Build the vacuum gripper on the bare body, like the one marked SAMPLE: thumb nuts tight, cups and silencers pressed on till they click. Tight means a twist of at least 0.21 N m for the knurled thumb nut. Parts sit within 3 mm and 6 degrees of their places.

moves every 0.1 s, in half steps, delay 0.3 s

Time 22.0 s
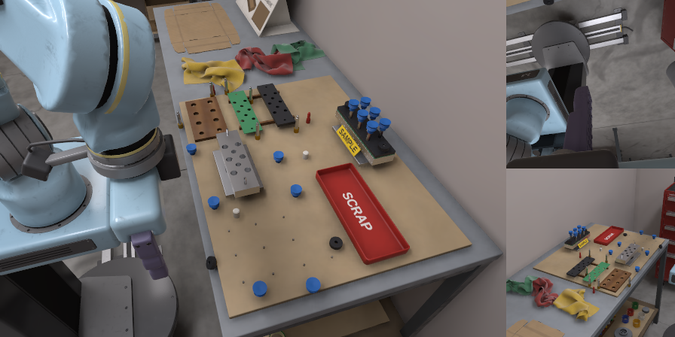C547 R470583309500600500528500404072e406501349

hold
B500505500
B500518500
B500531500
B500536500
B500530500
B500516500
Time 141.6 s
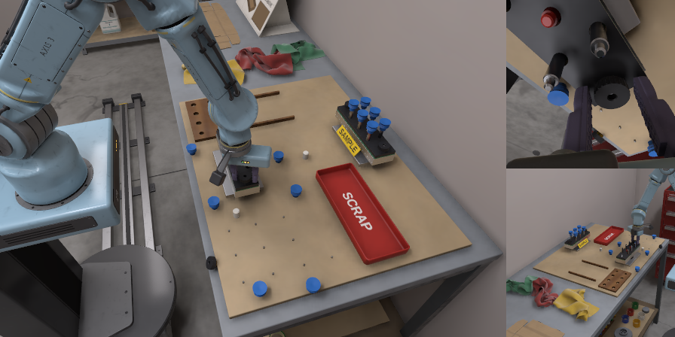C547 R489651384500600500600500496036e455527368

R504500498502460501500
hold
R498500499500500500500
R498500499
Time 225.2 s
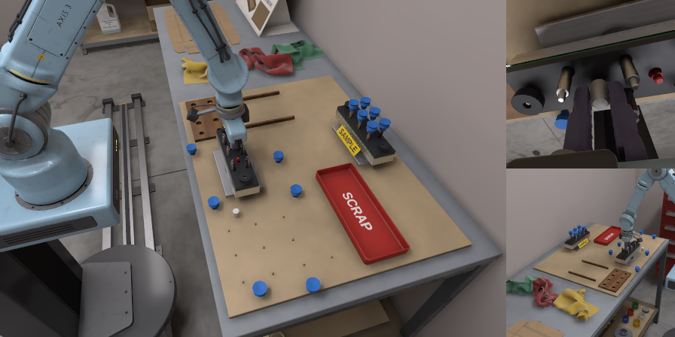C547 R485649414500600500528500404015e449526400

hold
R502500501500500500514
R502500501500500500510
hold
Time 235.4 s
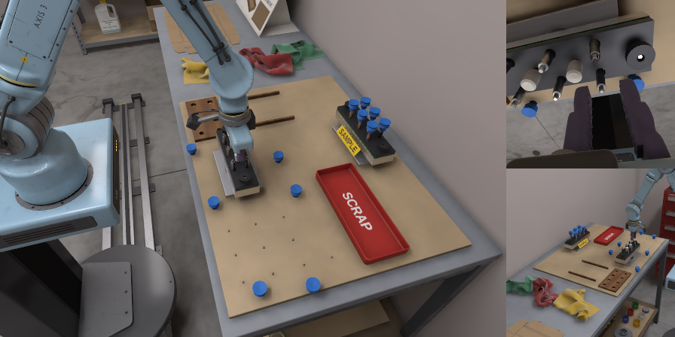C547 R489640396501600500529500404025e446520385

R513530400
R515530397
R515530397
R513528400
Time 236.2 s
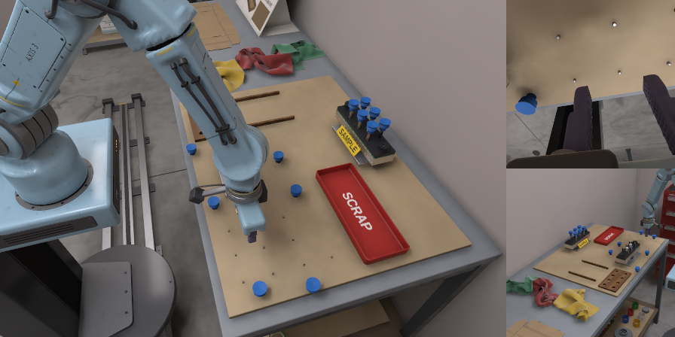C547 R494650353500600500529500404044e454529357

R506518439
R506516459
R505514475
hold
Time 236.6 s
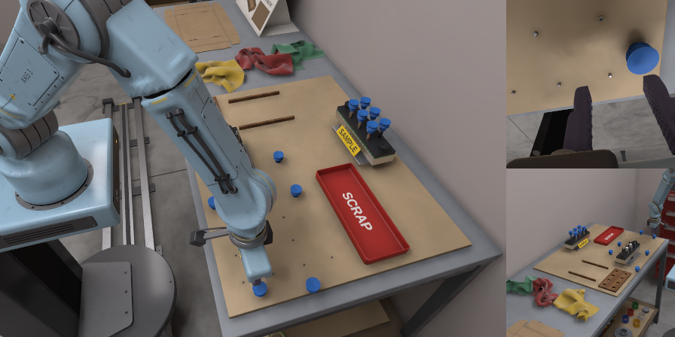C547 R497657331500600500529500404044e456536343

hold
R500500500
hold
R502504501500500500496
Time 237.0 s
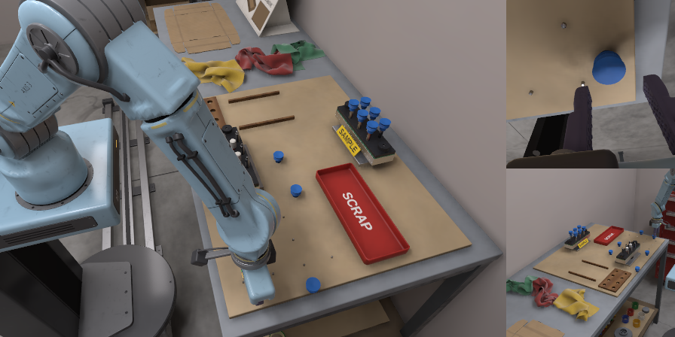C547 R498659325500600500529500404044e456539339

R508516502
R514524504
R515526502
R512522500
R507518497
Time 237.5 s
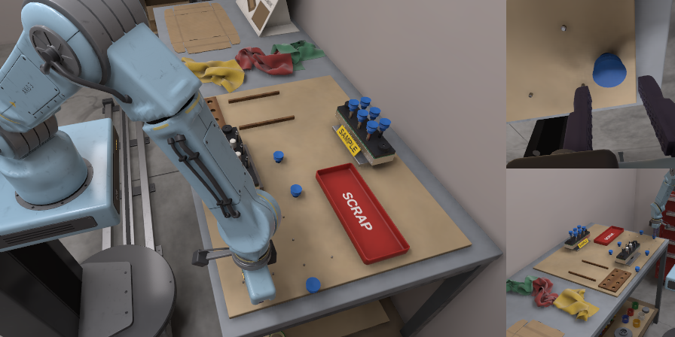C547 R499661325500600500529500404040e457541339

R502510497
hold
hold
R500500500500500500478
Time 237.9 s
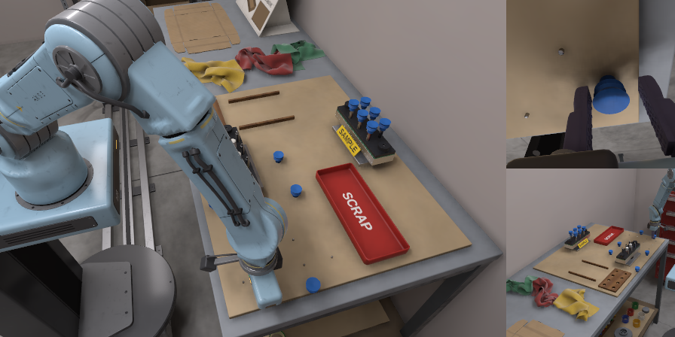C547 R501666325500600500529500404040e461545339

hold
hold
hold
hold
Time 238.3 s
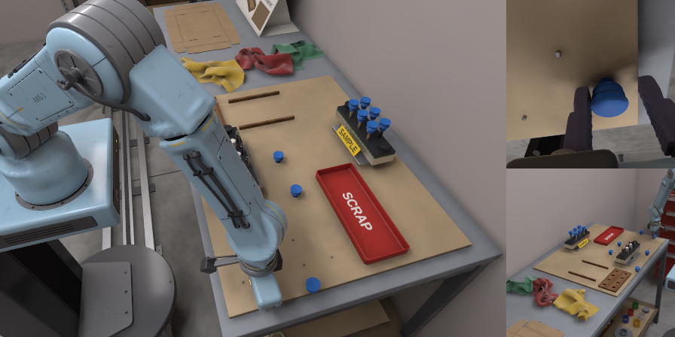C547 R501666325500600500529500404039e461545338

hold
R500498500
R501488503
R499474509
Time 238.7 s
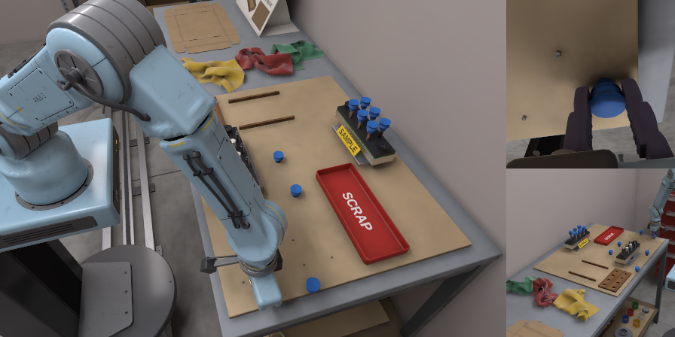C547 R501666325500600500529500404026e461545338

R495470527
R493470551
R491472574
R490472587
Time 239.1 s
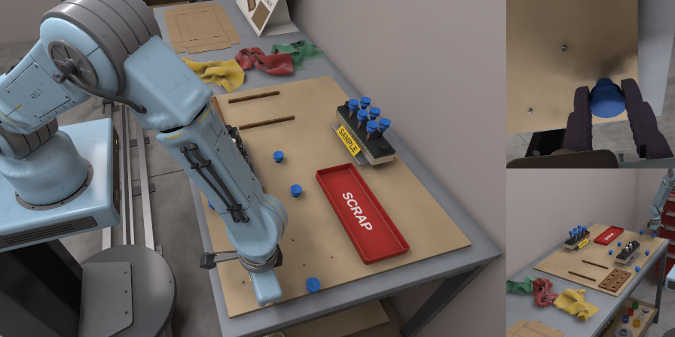C547 R501663327500600500529500404026e460543339

R490470594
R492466595
R490464594
R488462598
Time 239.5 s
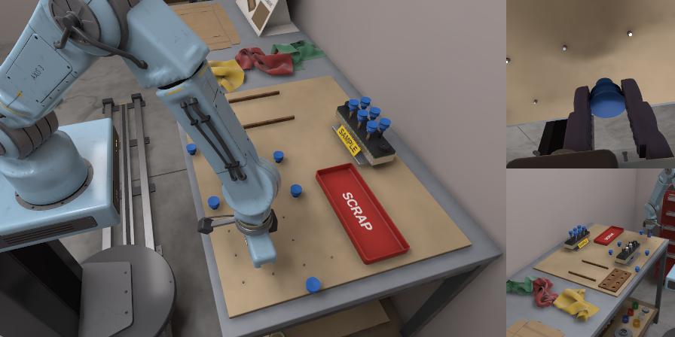C547 R499657340500600500529500404026e458536350

R488464598
R490466594
R490466594
R492464595
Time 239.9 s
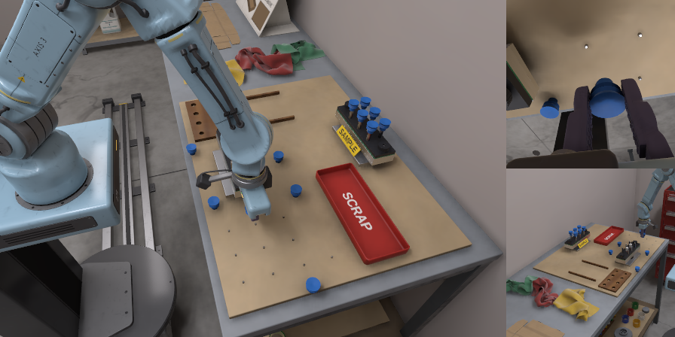C547 R497650361500600500529500404026e455528364

R494466589
R495470579
R496474565
R497482552
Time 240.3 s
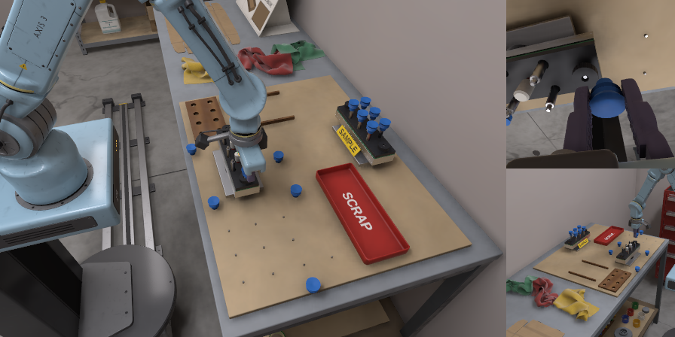C547 R495641385500600500529500404026e450523378

R498496531
R498510515
R498512503
R500506500
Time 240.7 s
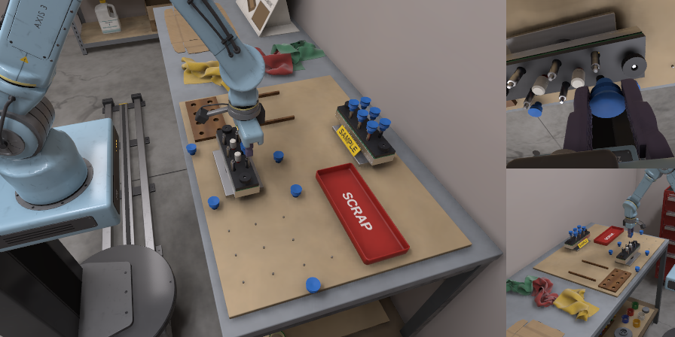C547 R494636398500600500529500404026e446520386

hold
hold
hold
R500504500
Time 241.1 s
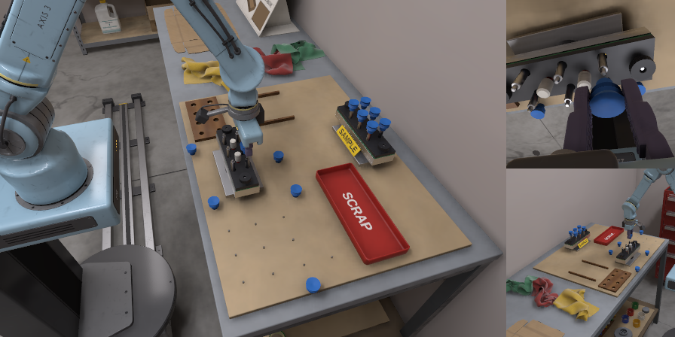C547 R493638399500600500529500404026e447521387

R502510501
R502512501
R503510499
R501510498
R500510500
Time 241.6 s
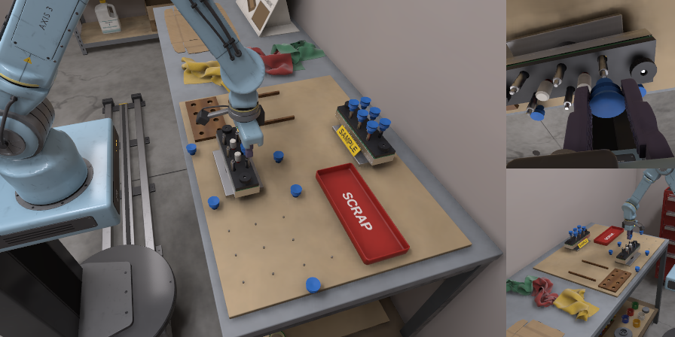C547 R494639399500600500529500404026e447521388

R500512500
R500512500
R498512499
R498510499
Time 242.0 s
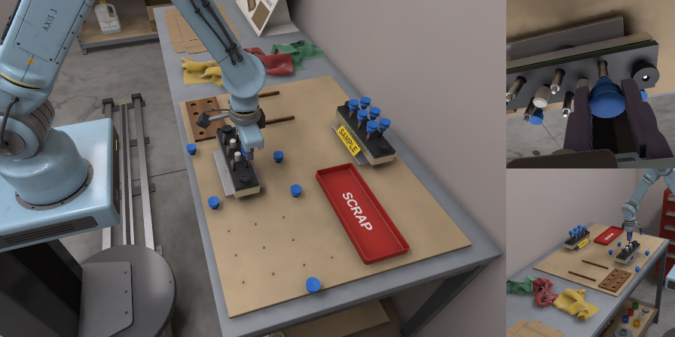C547 R494642399500600500529500404026e449523388

hold
hold
R500500500
hold
